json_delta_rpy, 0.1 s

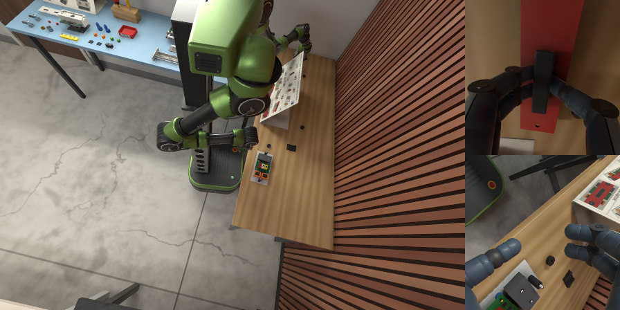R 163 -103 102, 22 66 -72, 39 62 68, 44, tips 0 -31 130, 12 30 132, -12 30 131. L 527 652 53, 0 1 -100, 99 -12 0, 6, tips 0 12 143, 12 -12 146, -12 -12 145. Base. Camera 16 -640 1069, 7 40 -91, 99 8 11

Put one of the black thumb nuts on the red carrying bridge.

{"right": {"position": {"x": 9.7, "y": 6.2, "z": 0.4}, "rotation": {"roll": 1.8, "pitch": 4.1, "yaw": -5.9}, "grip": 0.33, "thumb": {"thumb_x": 0.0, "thumb_y": 4.3, "thumb_z": -1.7}, "index": {"index_x": 0.0, "index_y": -3.1, "index_z": -3.9}, "middle": {"middle_x": 0.0, "middle_y": -5.0, "middle_z": -1.7}}, "left": {"grip": 0.00}}
